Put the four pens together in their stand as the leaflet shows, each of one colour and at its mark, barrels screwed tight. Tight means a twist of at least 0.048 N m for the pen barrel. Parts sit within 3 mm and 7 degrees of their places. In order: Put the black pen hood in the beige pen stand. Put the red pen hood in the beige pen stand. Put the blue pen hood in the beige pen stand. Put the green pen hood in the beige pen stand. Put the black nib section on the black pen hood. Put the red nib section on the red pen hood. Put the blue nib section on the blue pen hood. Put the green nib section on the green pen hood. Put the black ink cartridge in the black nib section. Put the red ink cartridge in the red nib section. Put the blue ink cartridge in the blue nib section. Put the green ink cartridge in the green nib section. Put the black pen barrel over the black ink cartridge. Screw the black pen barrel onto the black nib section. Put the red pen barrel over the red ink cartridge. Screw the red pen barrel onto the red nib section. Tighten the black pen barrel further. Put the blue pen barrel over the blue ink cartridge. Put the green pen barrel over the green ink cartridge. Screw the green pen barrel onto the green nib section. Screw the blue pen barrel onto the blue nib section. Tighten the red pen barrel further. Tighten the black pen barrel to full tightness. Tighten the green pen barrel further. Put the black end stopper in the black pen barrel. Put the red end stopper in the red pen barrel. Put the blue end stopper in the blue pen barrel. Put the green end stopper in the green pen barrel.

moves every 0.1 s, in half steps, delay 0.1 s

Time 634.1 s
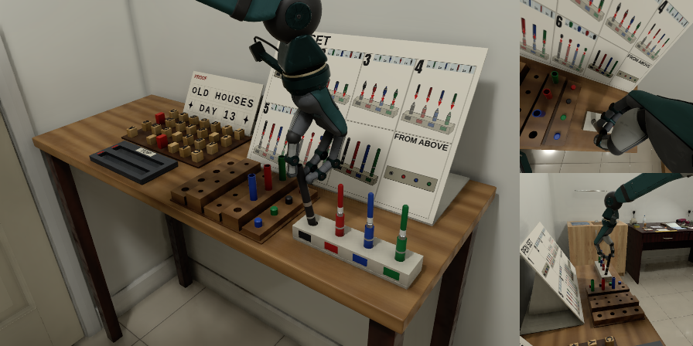C529 R513580399460590483586543528013t514531624i524558625m506560625e428489382

R499502494506540504500
R497502495506532504500
R498502496504522503500
R496502497504516503500
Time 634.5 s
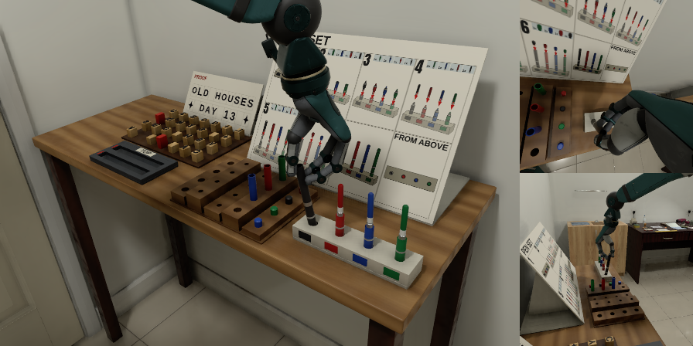C529 R513580398457590498590543508013t514531624i524558625m507560625e428488381

R496502497502514504500
R496502497502514504500
R498502496504516503500
R496502497504516503500
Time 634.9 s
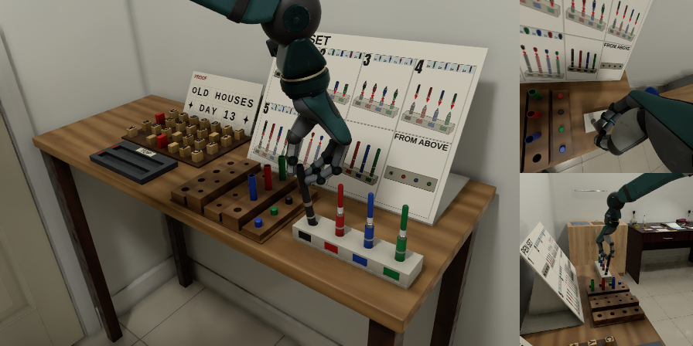C529 R513580398457590503590543501013t514531624i524558625m507560625e428488381

R496502497504514503500
R496502497502514504500
R496502497504514503500
R497502499504514503500
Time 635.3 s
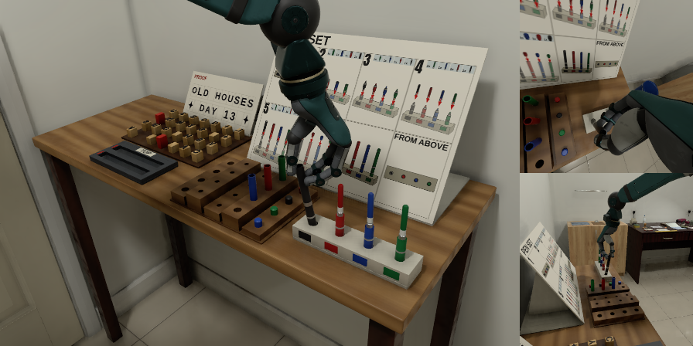C529 R513580398457590509590544493013t514531624i524558625m507560625e428487380

R497502499504516503500
R496504497504526503500
R496504495506534504500
R496502495505530502500
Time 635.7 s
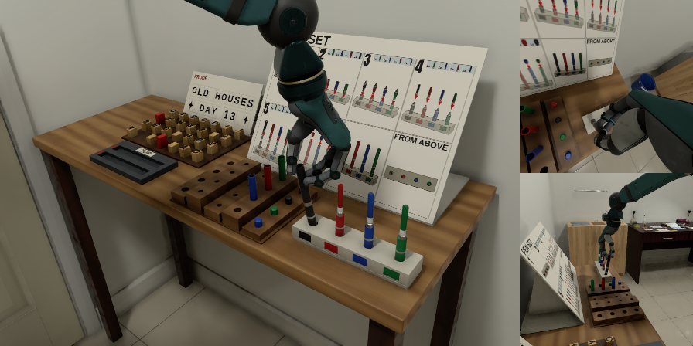C529 R513580398459589517588544482013t514531624i524558625m507560625e427487380

R496502497504520503500
R497502499504516503500
R497502499502514504500
R496502500504514503500
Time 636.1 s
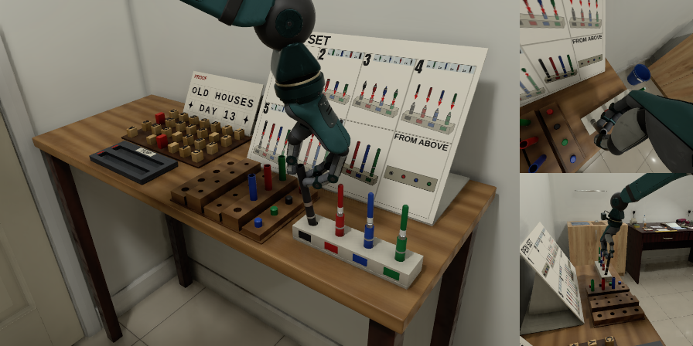C529 R513580398461589525584545471012t514532624i524558625m507560625e427486379

R496502500504516503500
R495502498504526503500
R495504498506534504500
R493504499508538503500
